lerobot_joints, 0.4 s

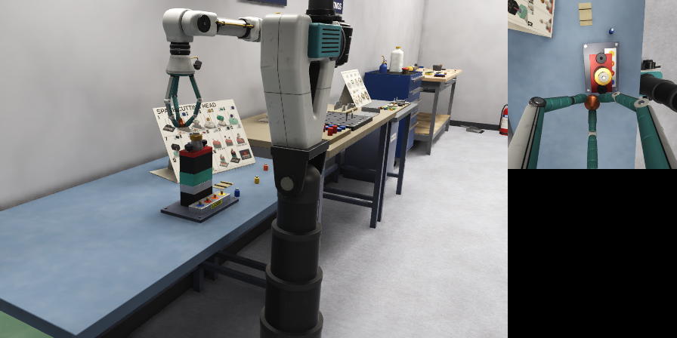R joints 95 50 -88 129 95 -92 -67, 461 -149 280, 1 0 -100, -83 55 -1, 22, tips 0 -17 199, 14 9 199, -15 9 199. Torso joints 421. Base. Camera -382 926 548, 46 -84 -29, -87 -49 3
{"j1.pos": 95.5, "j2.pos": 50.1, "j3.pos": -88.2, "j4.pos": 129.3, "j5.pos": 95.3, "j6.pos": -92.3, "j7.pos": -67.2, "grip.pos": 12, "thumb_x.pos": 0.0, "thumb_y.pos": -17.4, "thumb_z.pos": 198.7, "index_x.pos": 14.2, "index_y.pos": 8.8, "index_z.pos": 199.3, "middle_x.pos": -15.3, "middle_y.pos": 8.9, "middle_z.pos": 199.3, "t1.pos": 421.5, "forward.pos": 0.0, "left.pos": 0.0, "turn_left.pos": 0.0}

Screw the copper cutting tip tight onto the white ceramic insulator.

{"j1.pos": 97.0, "j2.pos": 57.6, "j3.pos": -89.3, "j4.pos": 134.2, "j5.pos": 96.3, "j6.pos": -91.9, "j7.pos": -82.6, "grip.pos": 4, "thumb_x.pos": 0.0, "thumb_y.pos": -4.2, "thumb_z.pos": 194.4, "index_x.pos": -3.5, "index_y.pos": -1.6, "index_z.pos": 192.3, "middle_x.pos": 2.3, "middle_y.pos": -1.0, "middle_z.pos": 192.6, "t1.pos": 416.4, "forward.pos": -0.1, "left.pos": 0.1, "turn_left.pos": 0.0}
